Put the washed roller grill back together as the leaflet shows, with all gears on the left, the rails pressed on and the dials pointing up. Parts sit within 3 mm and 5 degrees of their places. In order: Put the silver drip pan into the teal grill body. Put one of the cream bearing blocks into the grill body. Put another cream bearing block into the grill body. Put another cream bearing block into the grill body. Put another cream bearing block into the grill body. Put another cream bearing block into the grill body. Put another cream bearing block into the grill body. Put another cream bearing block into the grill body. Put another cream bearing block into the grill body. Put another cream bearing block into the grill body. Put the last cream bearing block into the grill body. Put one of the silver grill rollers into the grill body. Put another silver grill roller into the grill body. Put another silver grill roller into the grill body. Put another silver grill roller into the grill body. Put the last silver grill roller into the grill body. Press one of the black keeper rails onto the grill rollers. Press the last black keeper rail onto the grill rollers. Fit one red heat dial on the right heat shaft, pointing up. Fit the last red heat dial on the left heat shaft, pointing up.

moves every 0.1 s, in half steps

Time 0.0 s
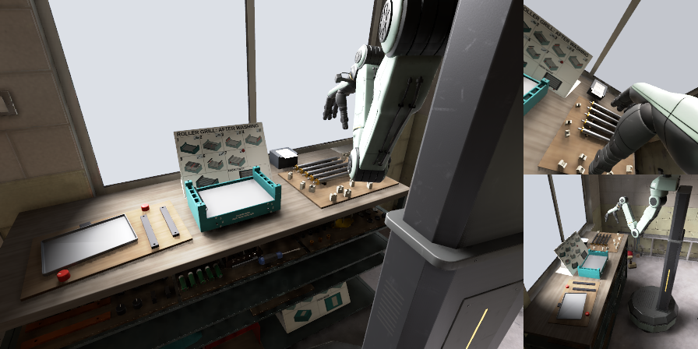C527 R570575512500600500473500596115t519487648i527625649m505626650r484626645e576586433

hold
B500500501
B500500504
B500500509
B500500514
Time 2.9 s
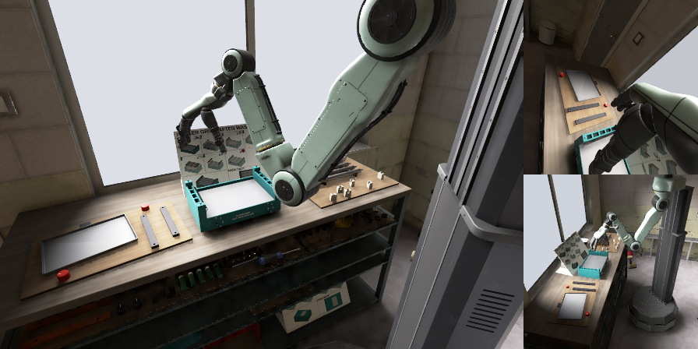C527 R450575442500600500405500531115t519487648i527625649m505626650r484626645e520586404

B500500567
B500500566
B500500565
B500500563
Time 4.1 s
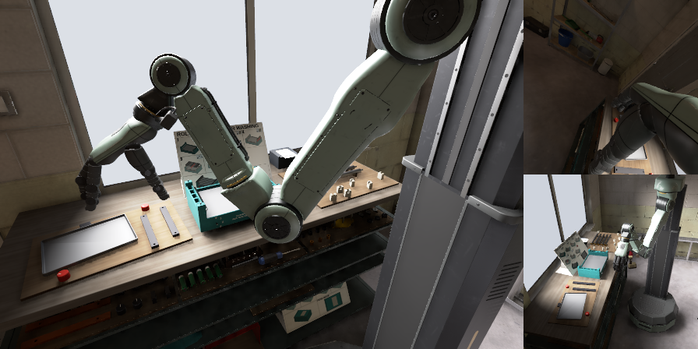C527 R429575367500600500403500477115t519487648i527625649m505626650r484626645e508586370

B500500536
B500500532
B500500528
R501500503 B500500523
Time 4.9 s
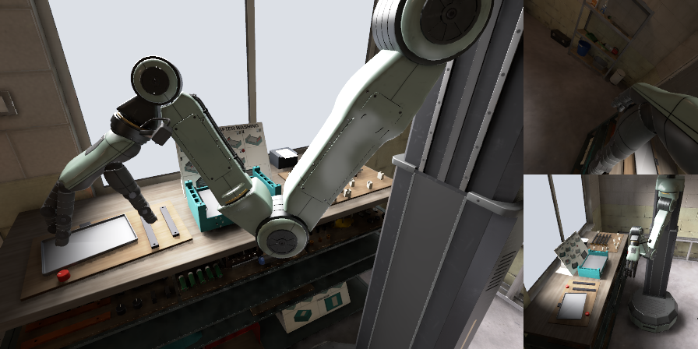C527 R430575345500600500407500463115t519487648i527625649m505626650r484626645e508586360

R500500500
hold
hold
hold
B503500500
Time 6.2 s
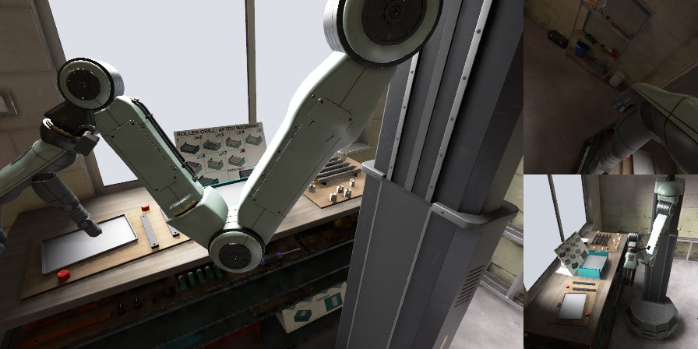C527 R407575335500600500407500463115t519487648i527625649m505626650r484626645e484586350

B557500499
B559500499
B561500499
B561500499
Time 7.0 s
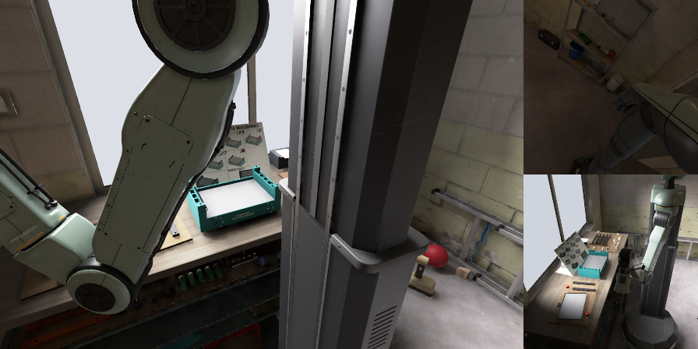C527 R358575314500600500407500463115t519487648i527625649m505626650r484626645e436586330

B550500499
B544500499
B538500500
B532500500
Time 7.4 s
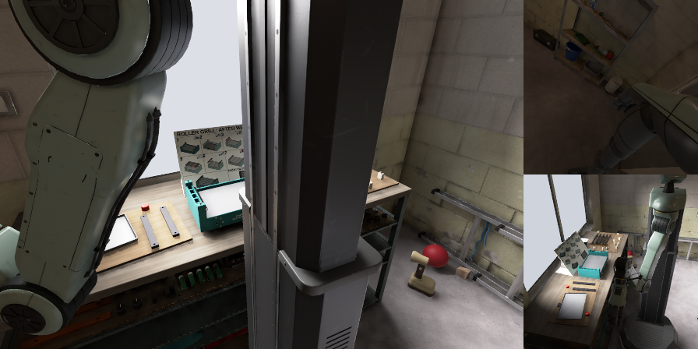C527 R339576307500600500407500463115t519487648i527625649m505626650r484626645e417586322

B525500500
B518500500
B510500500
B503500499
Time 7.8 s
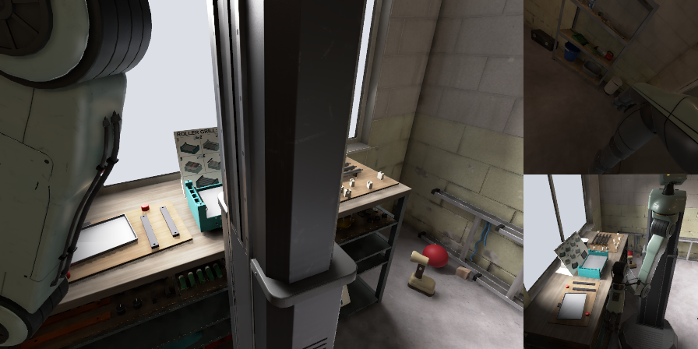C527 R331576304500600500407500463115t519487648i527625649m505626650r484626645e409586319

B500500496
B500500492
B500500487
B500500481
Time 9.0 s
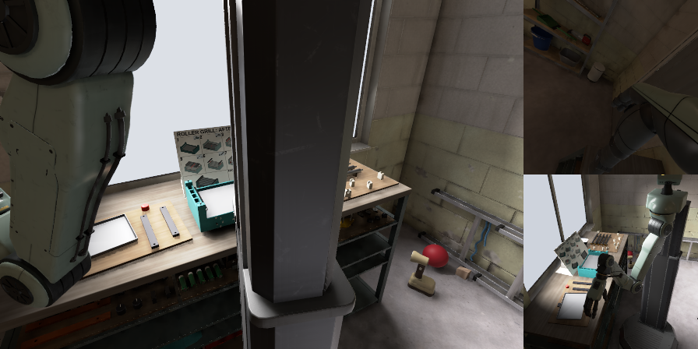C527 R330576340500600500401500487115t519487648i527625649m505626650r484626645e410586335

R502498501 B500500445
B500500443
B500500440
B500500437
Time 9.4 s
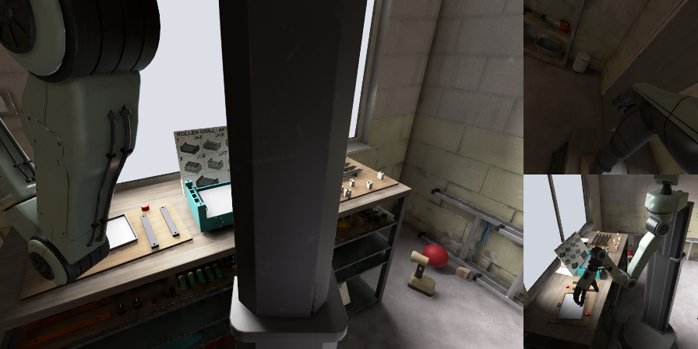C527 R336575366500600500400500505115t519487648i527625649m505626650r484626645e413586347

R501500502 B500500436
B500500434
B500500433
B500500432
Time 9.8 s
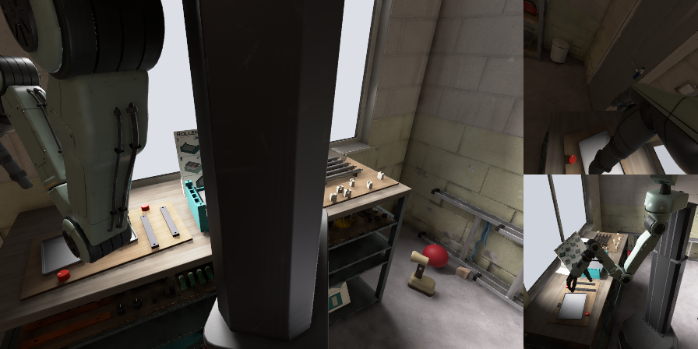C527 R347575394500600500403500525115t519487648i527625649m505626650r484626645e419586359

B500500432
B500500431
B500500431
B500500432
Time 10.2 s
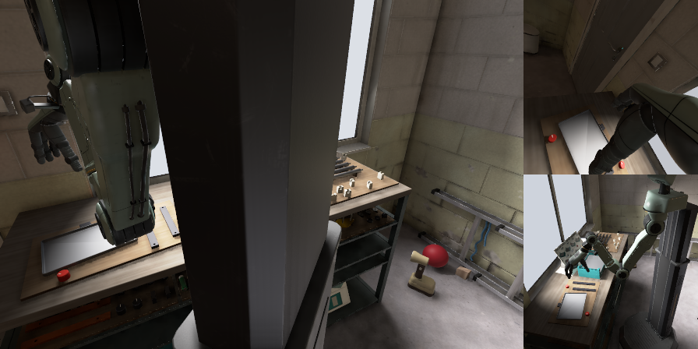C527 R365575420500600500411500545115t519487648i527625649m505626650r484626645e428586371

B500500433
B500500434
B500500435
B500500437
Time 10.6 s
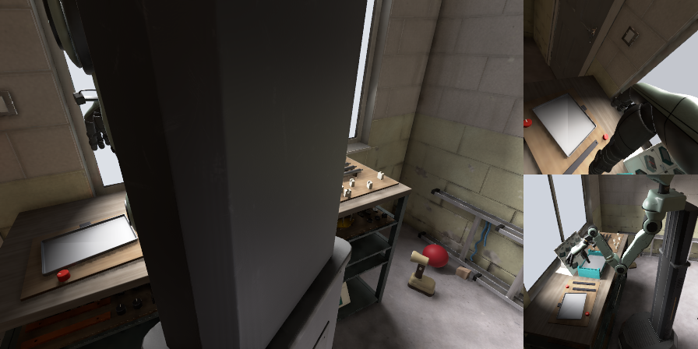C527 R387575440500600500422500563115t519487648i527625649m505626650r484626645e438586380

B500500439
B500500442
R499500498 B500500445
B500500448
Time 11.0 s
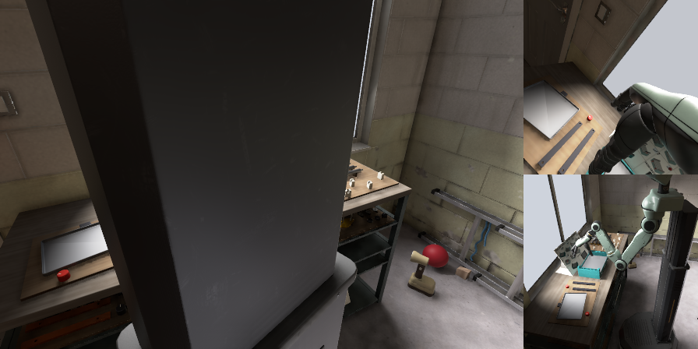C527 R410575454500600500435500576115t519487648i527625649m505626650r484626645e449586385

B500500451
B500500455
B500500459
B500500463
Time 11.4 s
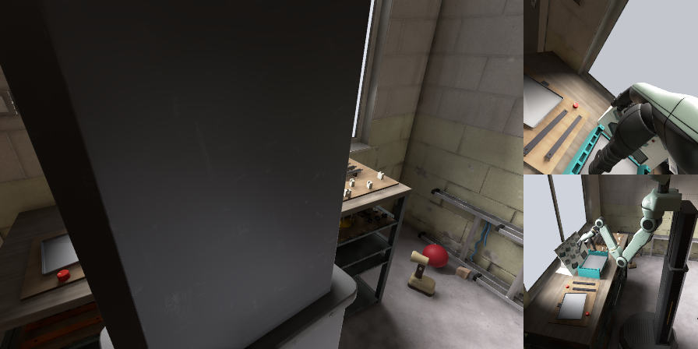C527 R429575462500600500447500585115t519487648i527625649m505626650r484626645e458586389

R497500500 B500500467
B500500471
B500500476
B500500480
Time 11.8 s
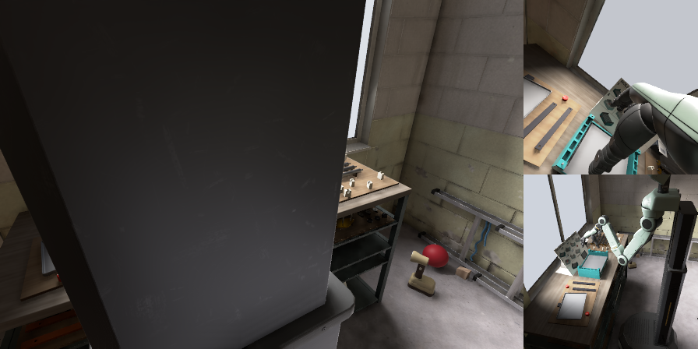C527 R442575466500600500455500589115t519487648i527625649m505626650r484626645e464586390

B500500485
R499498499 B500500491
B500500496
hold
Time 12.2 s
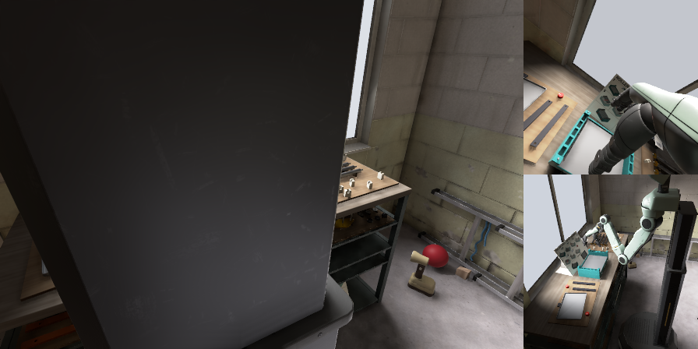C527 R447575467500600500458500591115t519487648i527625649m505626650r484626645e466586390

hold
hold
hold
Ri501500500m501500500r500488501
Ri502500500m502500500r500451492
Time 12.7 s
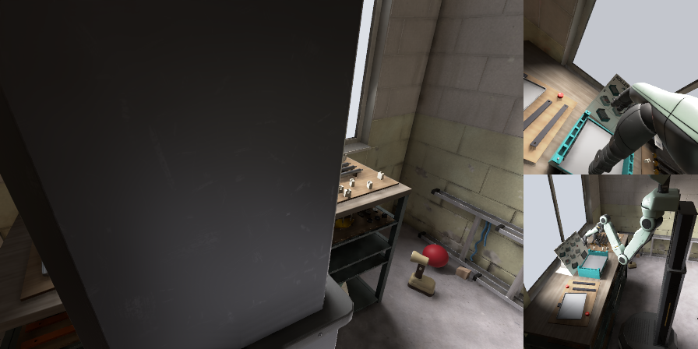C527 R447575467500600500458500591115t519487648i528625649m506626650r484616646e466586390

Ri503500500m502500500r501431465
Rm502500500r503443438
Rr501475447
hold
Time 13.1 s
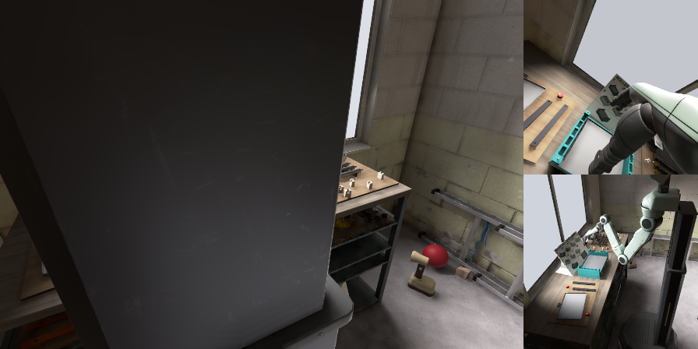C527 R446575467500600500458500591115t519487647i530625649m508626650r486548584e466586390

Rr501501492
Ri500499500
R489504501t500504501i500494501m500496500
R472510499500498500500t500507501i500491501m500493500
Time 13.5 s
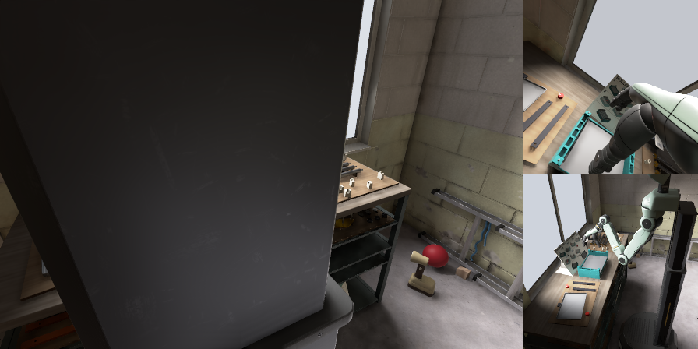C527 R445576467500600500457500590113t520490648i530620650m508623650r487549580e466586390

R447520496t500509501i500490500m500490500
R423530494500496500500t500510500i500490500m500490500
R410534493500494500500t500510500i500490500m500490500
R410534493500496500500t500510500i500490500m500490500
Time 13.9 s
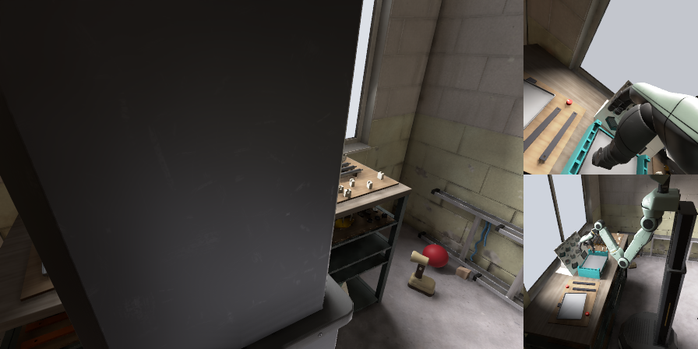C527 R427582466501600500454501589087t520503649i530606650m508610650r487549580e459588386

R414534492500496500500t500510500i500490500m500489500
R416536490502496501500t500511500i500490500m500489500
R414534492502496501500t500511500i500489500m500489500
R413534490502494501500t500510500i500495500m500490500
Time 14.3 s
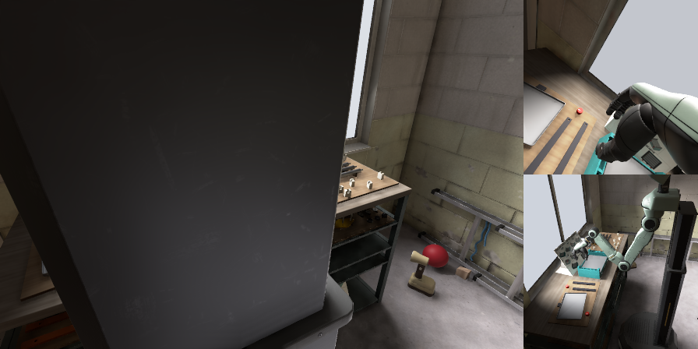C527 R408590464501600500452501587059t520516649i530593650m508596650r487549580e452590381

R413534490502494501500t500508500i500495500m500495500
R414534489502496501500t500502500m500496500
R416532490500496503500t500502500
R416532493499496502500t500505499i500496499m500496499r500500499
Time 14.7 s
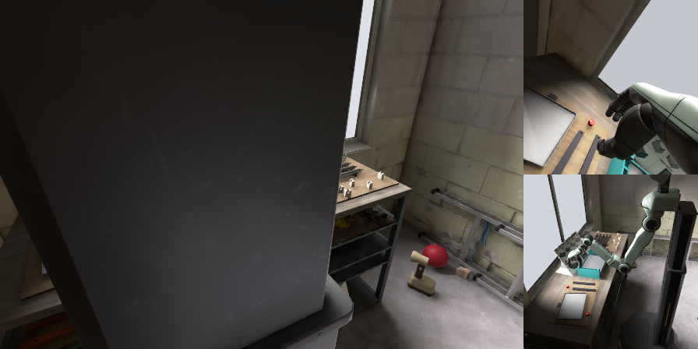C527 R389598461501600499448501586049t520521649i530589650m508590650r487549580e446590378

R417530494500496500500t500501500i501500500m500499500r500499500
R416530493502494501500t499500500
R415534494502494501500t500499500i500502500r500500501
R415538494502496501500
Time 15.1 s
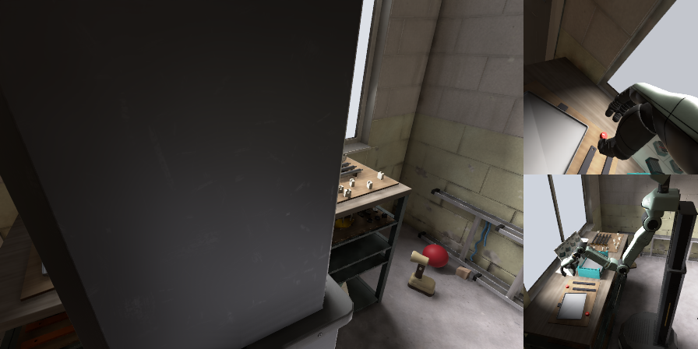C527 R370605460502600499445502584048t519523648i531590650m508589650r487548580e439588378

R418542497500496503500
R420546497500496503500
R425550495502496501500
R432556493
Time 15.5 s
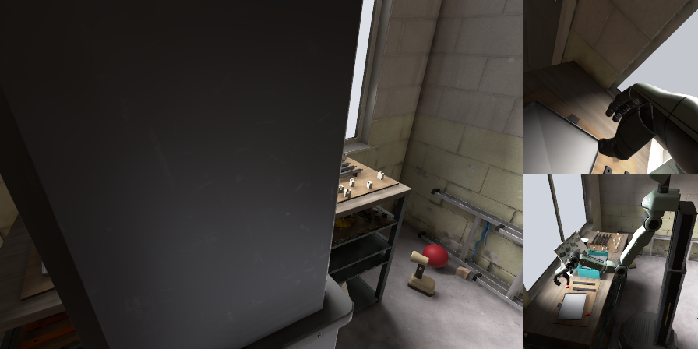C527 R352616458502600499443502582048t520523648i531590650m508589650r487549580e432585378

R439564494502498504500
R443570498502498504500
R446572501502498501500
R446572501502498501500
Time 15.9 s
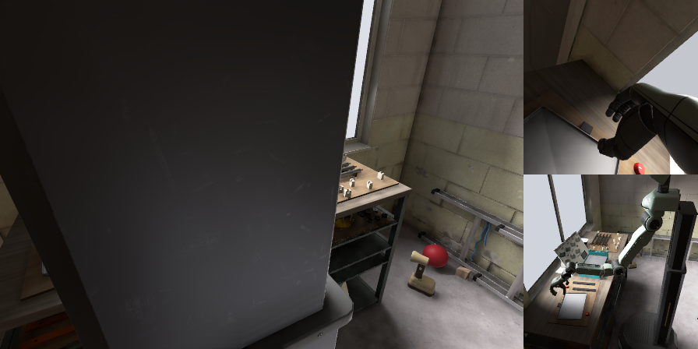C527 R339632457502600499441502581048t520523648i531590650m508589650r487549580e426583378

R452564500
R466550502500498503500
R480530501
hold
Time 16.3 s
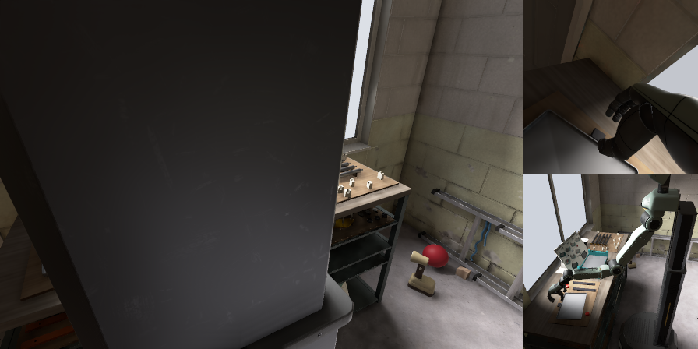C527 R332642457501600499440501580048t520523648i531590650m508589650r487549580e421579380

R502500501502500501500
hold
hold
hold
R500500503
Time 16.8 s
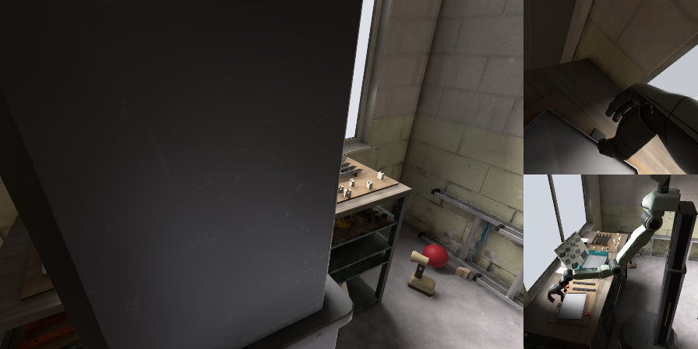C527 R332642457501600500440501580048t520523648i531590650m508589650r487549580e421579380

R502500504
R500500503
hold
hold
R500502500
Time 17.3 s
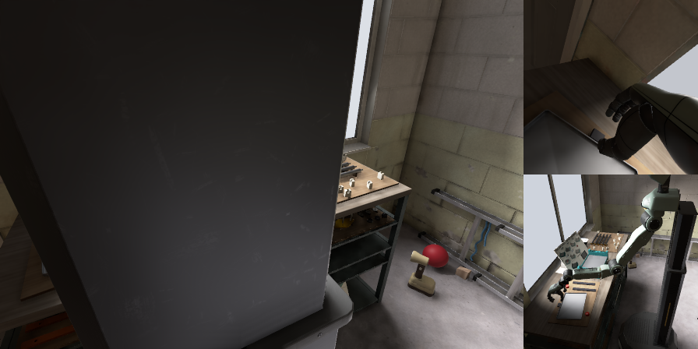C527 R332642458501600500440501580048t520523648i531590650m508589650r487549580e421579381

R504510498
R505520497
R507536495500502500500
R507546495
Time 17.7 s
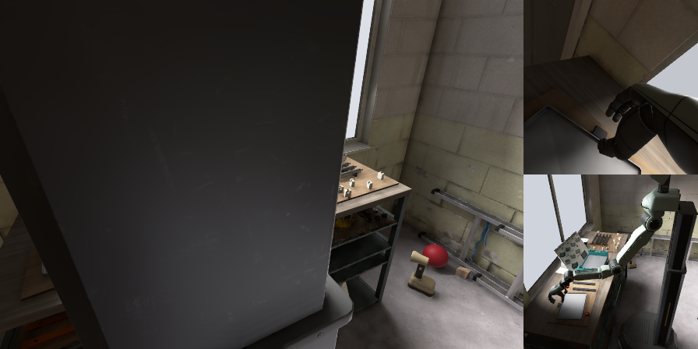C527 R333647457501600500441501580048t520523648i531590650m508589650r487549580e422579380

R504540495
R501524498
R499514502
R500514503
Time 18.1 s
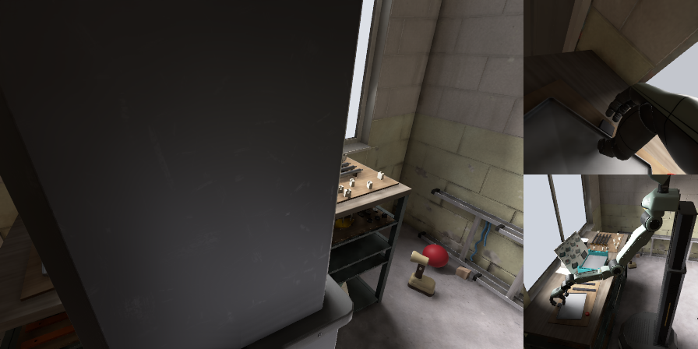C527 R334653457501600500441501581048t520523648i531590650m508589650r487549580e421579380

R502512501
R503510500
R501512498
hold
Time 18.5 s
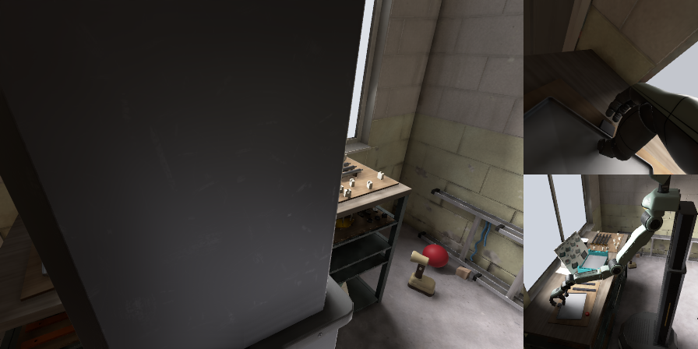C527 R333654457500600500441501581049t520522648i531590650m508589650r487549580e421579381

hold
R503508500495502496500t500502500i500499500m500498500
R503504500492502493500t500505500i500496500m500495500
R500502500495500496500m500495500
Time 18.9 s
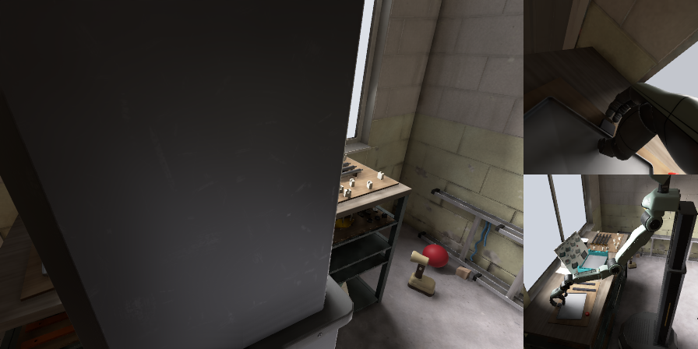C527 R334654457503600496442505581045t520524648i531588650m508587650r487549580e419577383

Rt500504500i500496500m500495500
Rt500504500i500496500m500495500
R500500500i500496500m500495500
Rt500504500i500496500m500495500
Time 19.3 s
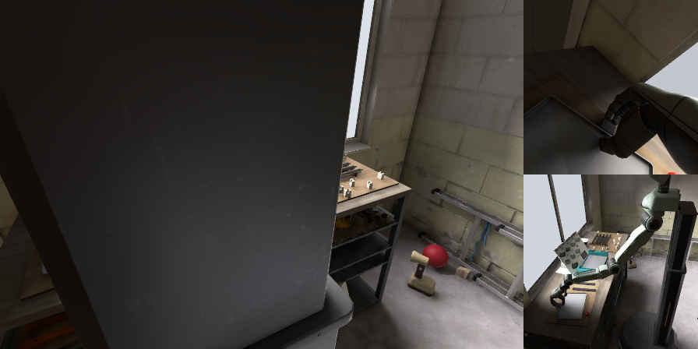C527 R334654457504600495441506581035t520527648i531583650m508581650r487549580e419577383

Rt500504500i500496500m500495500
Rt500504500i500496500m500501500
Rt500504500i500496500
Rt500504500i500499500m500501499
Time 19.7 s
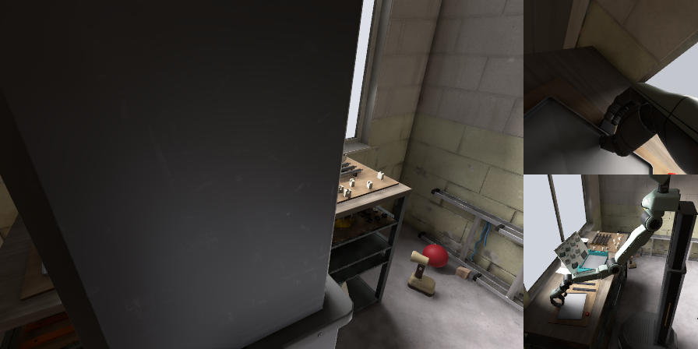C527 R334654457504600496441506581030t520531649i531579650m508580650r487549580e419577383

Rt500505500i500501500
Rt500505500
Rt500505500
Rt500505500
Rt500506500
R500500500t500507498i500496499m500497499r500500499
